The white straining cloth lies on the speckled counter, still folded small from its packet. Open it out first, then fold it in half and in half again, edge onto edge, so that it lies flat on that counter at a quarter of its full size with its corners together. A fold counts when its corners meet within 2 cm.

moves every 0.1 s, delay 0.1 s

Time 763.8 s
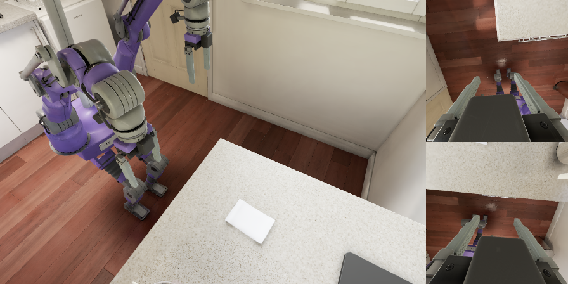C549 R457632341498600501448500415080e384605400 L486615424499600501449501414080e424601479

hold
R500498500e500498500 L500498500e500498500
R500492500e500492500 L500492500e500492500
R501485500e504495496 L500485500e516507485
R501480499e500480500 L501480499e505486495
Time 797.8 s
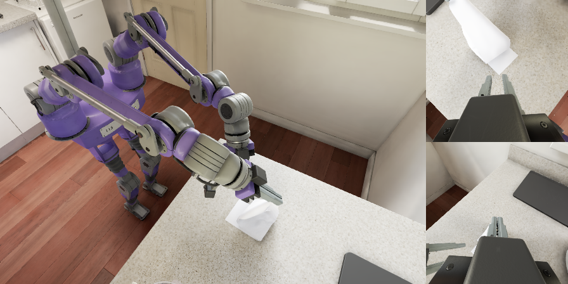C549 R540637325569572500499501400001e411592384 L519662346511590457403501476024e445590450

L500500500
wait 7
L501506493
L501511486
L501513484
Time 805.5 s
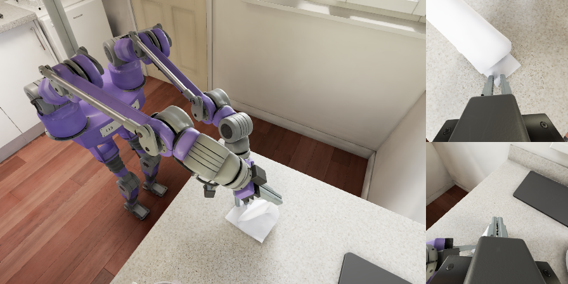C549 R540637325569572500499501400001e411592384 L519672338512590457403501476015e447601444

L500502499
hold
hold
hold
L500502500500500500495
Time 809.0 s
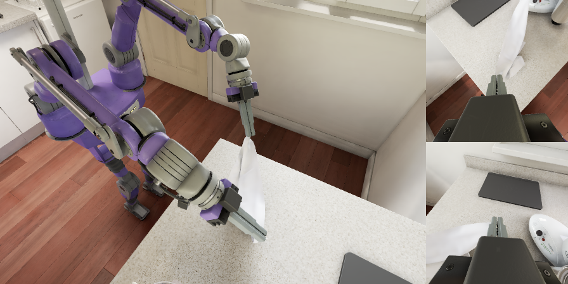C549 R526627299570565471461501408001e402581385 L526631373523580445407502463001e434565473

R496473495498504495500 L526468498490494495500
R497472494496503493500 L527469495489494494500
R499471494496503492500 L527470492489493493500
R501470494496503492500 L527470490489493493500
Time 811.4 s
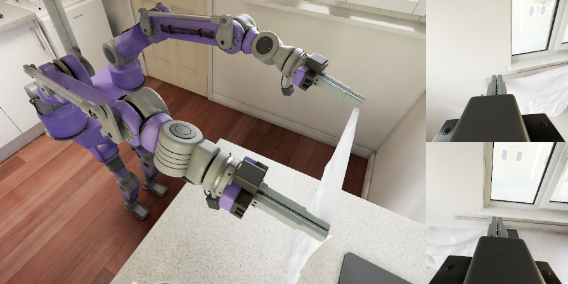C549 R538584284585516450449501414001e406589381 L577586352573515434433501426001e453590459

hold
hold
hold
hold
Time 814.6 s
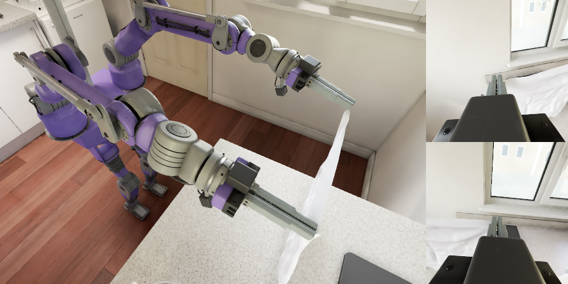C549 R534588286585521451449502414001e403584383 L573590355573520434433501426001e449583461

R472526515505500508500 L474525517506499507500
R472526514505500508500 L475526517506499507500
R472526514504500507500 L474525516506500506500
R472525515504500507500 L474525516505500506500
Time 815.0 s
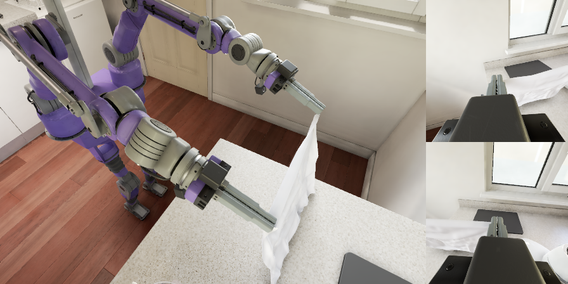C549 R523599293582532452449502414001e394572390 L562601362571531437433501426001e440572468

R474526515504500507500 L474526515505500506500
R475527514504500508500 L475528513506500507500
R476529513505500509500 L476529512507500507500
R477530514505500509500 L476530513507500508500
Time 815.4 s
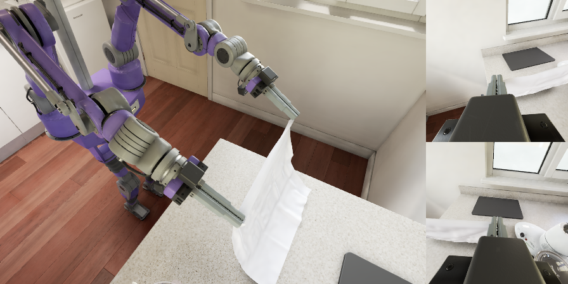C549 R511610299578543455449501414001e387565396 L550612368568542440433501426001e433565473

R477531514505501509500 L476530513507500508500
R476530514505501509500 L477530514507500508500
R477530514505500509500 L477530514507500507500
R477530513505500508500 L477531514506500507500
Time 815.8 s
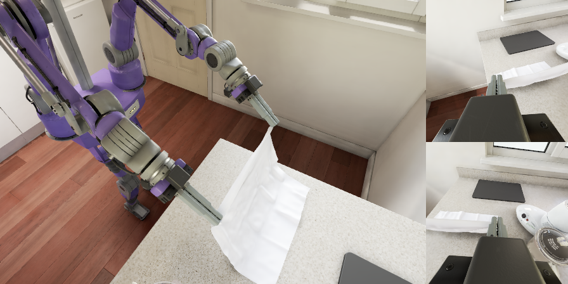C549 R502623305572555457448501414001e384562399 L540625374562555444433501426001e429562476

R476530513505500508500 L477531513506500507500
R476530513505500509500 L477531513507500508500
R476531513505500509500 L477530513507500508500
R476531513505500509500 L476530513506500507500
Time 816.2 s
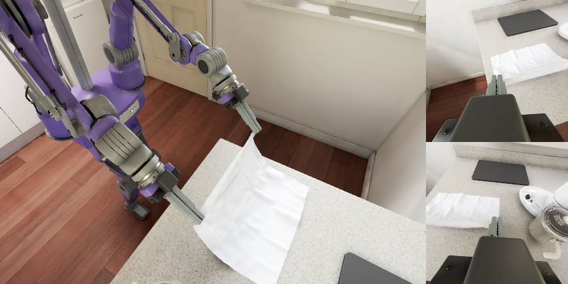C549 R492636311564566462448501414001e381560401 L530638380556566450433501426001e426561478

R476530514505500508500 L476530514506500507500
R476529515505500508500 L476530514506500507500
R476529514505500508500 L476530514507500507500
R476529514505500508500 L476529514507500507500
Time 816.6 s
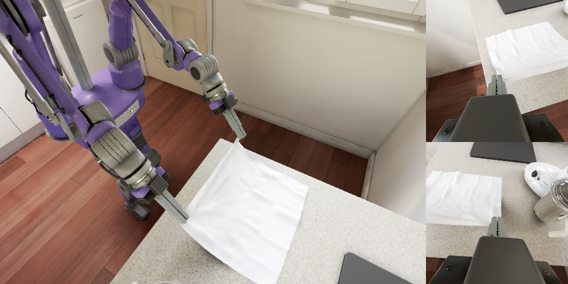C549 R481649317556576467448501414001e379560402 L520650386549575456433501426001e425560478

R477529514505500508500 L476529514506500507500
R478529514505500508500 L477528513506500507500
R480526512504500507500 L479525512506500506500
R482522510503500506500 L482521510505500505500
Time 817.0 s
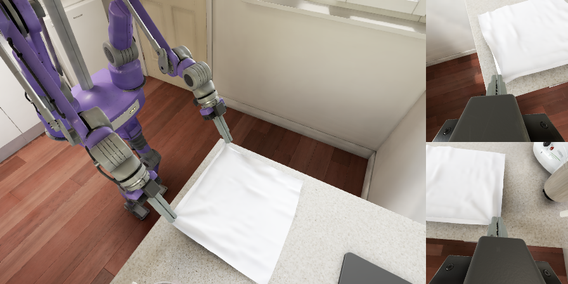C549 R472662323548583472448501414001e379560402 L510662392542583463432501426001e424560478

R485517508503500506500 L485518508504500505500
R489513506503500504500 L488514507503500504500
R494508503 L493508504
R497503501500500501500
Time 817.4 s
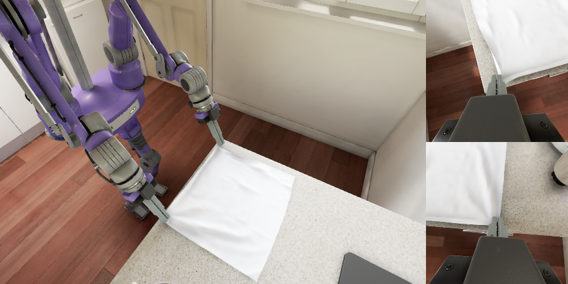C549 R466669326542587476448501414001e380560401 L504669395537587467432501426001e425560477

R499500500500500501500
hold
hold
hold
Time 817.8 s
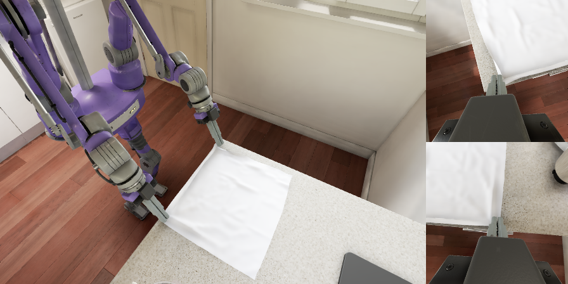C549 R466669326542588476448501414001e380560401 L504669395537587468432501426001e425560477

hold
R504488498499498499500 L505489498499499499500
R509476495499496498500 L510477495498498498500
R513469493498494497500 L514469493498497497500
R517467491498494496500 L517468490497497497500
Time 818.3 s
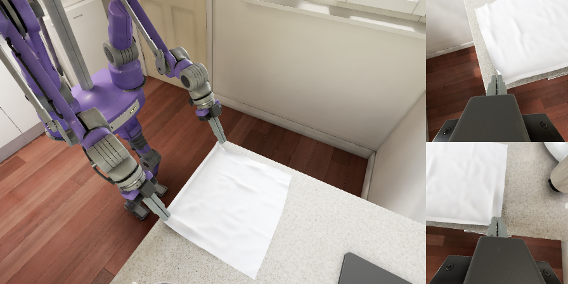C549 R468662324544587476452501412001e379559402 L507663394539586467434501425001e424559478

R521468488498496495500 L520468488497499497500
R524470486498499495500 L524471487497500496500
R526472486498500496500 L526472486497500496500
R527474486498500496500 L528473486497500496500
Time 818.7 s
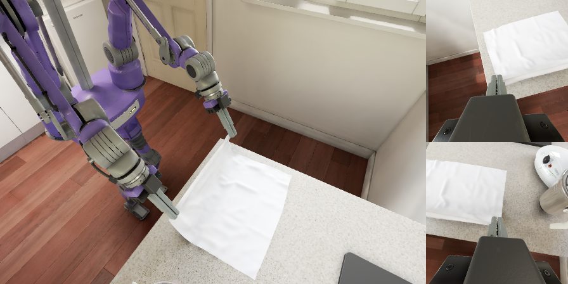C549 R477649319550583476456501410001e378559402 L516650389543583464435501424001e423559479

R529479484498500496500 L530478485497500496500
R532485482498500495500 L532485483497500496500
R534493481498500496500 L534493481497500497500
R535499480498500496500 L534499481497500497500
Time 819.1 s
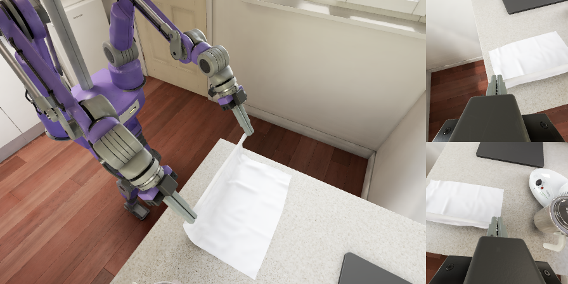C549 R490641312555579474456501410001e382562399 L529642382547579461435501424001e428562476

R535503481498500496500 L534504481497499497500
R534507482498501496500 L533508482498499497500
R532513483 L530513483498500498500
R530518484 L527518485
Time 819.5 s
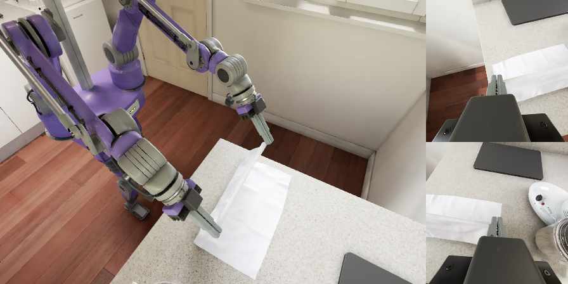C549 R505643304558576472456501410001e392570391 L543644374550576459435501424001e437570469

R528522485 L524522487500500499500
R526525486 L522525488
R525527486 L522526488
R524526487 L521526489
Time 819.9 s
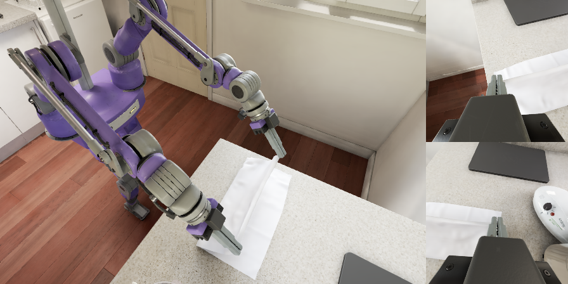C549 R516653298559576472456501410001e401582384 L553654368551575458435502424001e446580462

R521525489 L518524490
R516523491 L515522491
R512518493 L511519493
R509514495 L508515495
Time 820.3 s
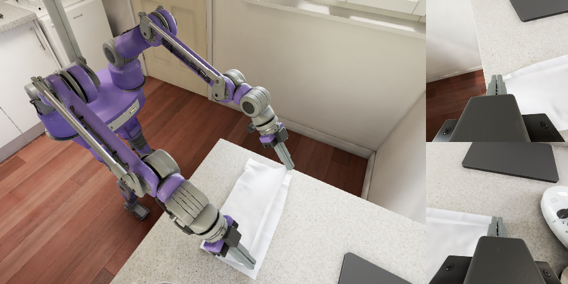C549 R525663293559576472456501410001e409595378 L560664364551575458435501424001e452592457

R505508498 L505508498
hold
R500500500
hold
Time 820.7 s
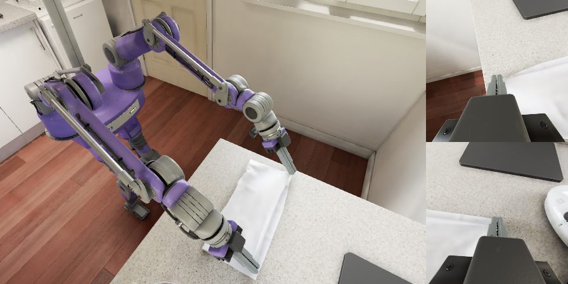C549 R526666292559576472456501410001e411600376 L562667363551575458435501424001e455596455

hold
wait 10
R501505499 L502505499
R501510497 L504509498
R501511497 L505511498
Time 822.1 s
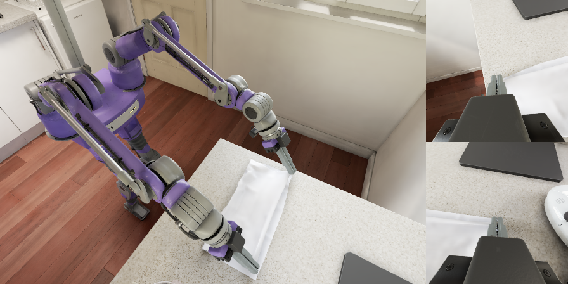C549 R526666292559576472456501410001e411601376 L562667363551575458435501424001e455596455

R501508497500500500514 L504508499500500500514
R500504498500500500507 L502504500500500500507
R500502499 L500502500
hold
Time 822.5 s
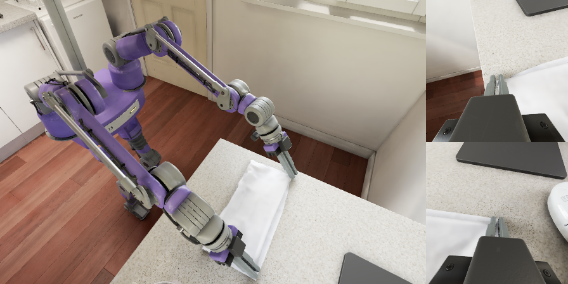C549 R527670291559576472456501410013e411603375 L564671362551575458435501424014e456600454

hold
R500500500500500500497
hold
R500500500500500500506
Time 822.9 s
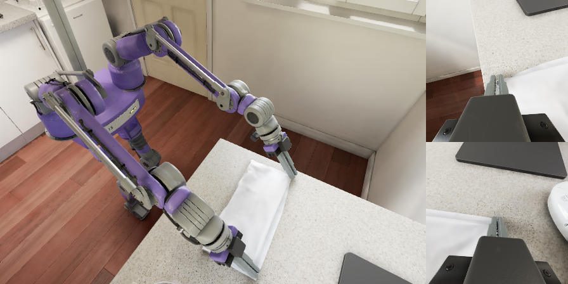C549 R527670291559576472456501410001e412604375 L564671362551575458435501424006e456600454

hold
hold
R500500500500500500509 L501500500500500500508
R499500499 L501500502
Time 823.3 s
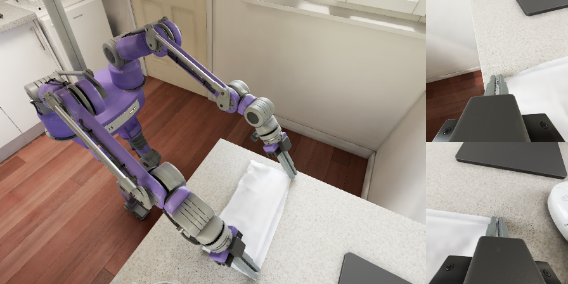C549 R527670291559576472456501410005e412604375 L564671362551575458435501424006e456600454

R498500497500500500504 L502500504500500500512
R497500495 L502500505
R497500495 L503500505
hold
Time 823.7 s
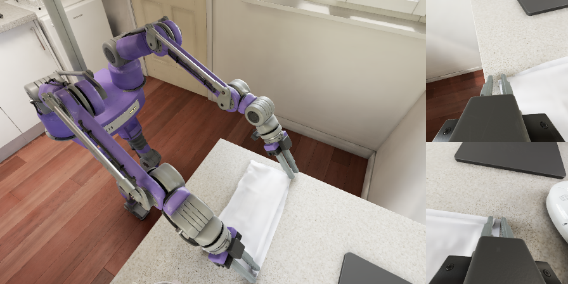C549 R526670290559576472456501410018e411604375 L564671363551575458435501424018e456599455

hold
R500500499
hold
hold
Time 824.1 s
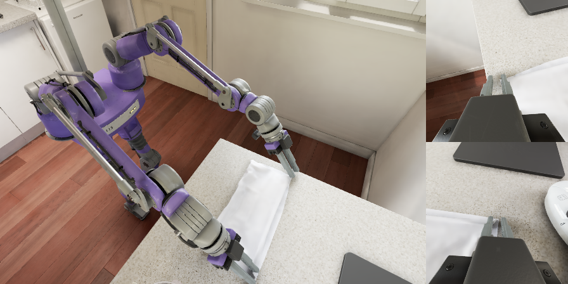C549 R526670289559576472456501410018e411604374 L565671364551575458435501424018e457599455

R499496501 L499490501500500500510
R499492501500499500510 L496481502
R498489501 L487476497500501500500
R498490501 L477477490500503500500
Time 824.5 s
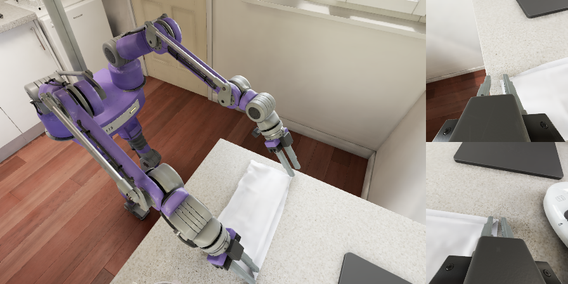C549 R526669289559576472456501410018e411603374 L564667365551575458435501424028e456597456

R499492501500499499500 L468481484500509500500
R500494501500498499500 L461486480501515501500
R500496501499498499500 L457489477501516501500
R501496501499498499500 L455491474501516501500
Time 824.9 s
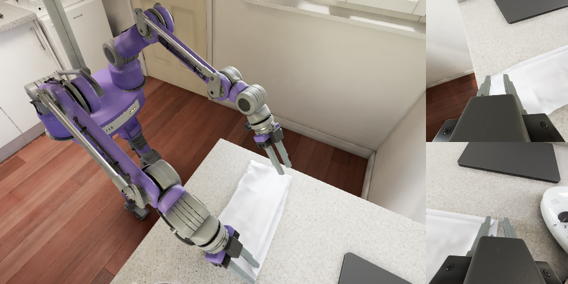C549 R525665290560575473458501409028e410601375 L552659359545576453426502432028e450588457

R500497501500498499500 L453492473501516501500
R500497501500498499500 L454492473500515501500
R501497502500497499500 L454493471500516501500
R501497502500497499500 L455495470501516501500
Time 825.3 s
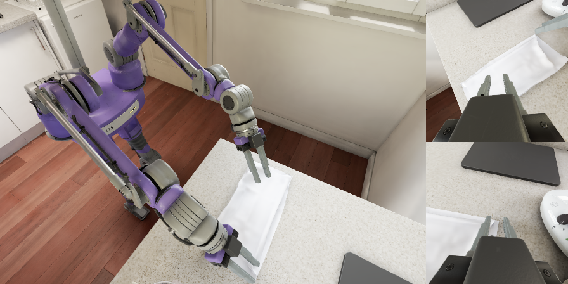C549 R525664290562574474460501408028e409600375 L532655348533577445413502451028e444583456

R501497501500498499500 L457499467501514501500
R502497502499498499500 L459502464500512500500
R502498503 L463506462500511500500
R502498503500498499500 L467509461500511500500
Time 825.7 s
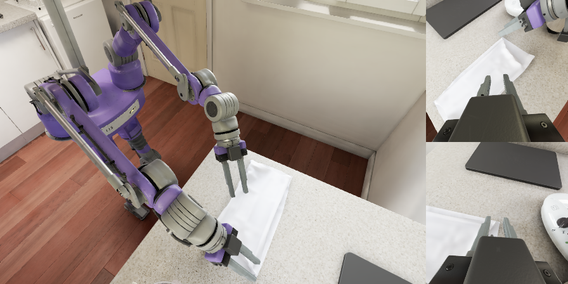C549 R526662291564573476464501407028e409600375 L514654334520577440405501470028e440584452

R502499503500498499500 L471511462500510501500
R502499502500498499500 L474511465500509501500
R502499502 L478509471499507500500
R501499502500499500500 L483506477499506500500
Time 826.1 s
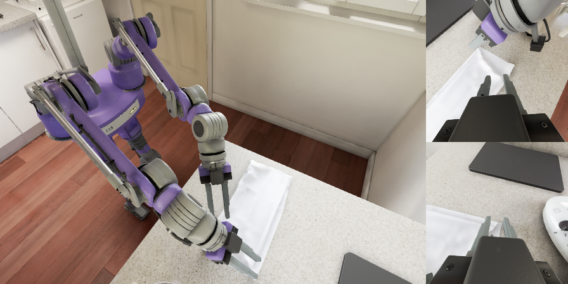C549 R526662292565572478466501406028e409599375 L501659319511578438401501484028e439593443

R501499502500499500500 L486505481500505500500
L490504486500504500500
R501500500 L494502492
hold
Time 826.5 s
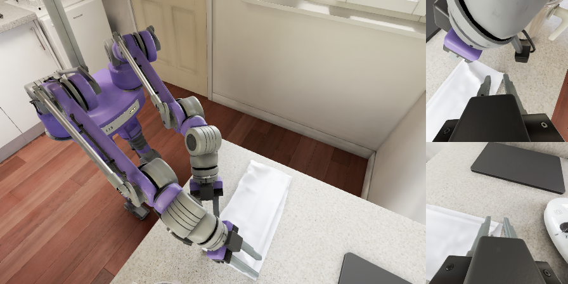C549 R527661293566572478467501405028e409599375 L494661310506578437400501492028e438601438

hold
hold
R500508501 L500510495
R501515502 L500519491
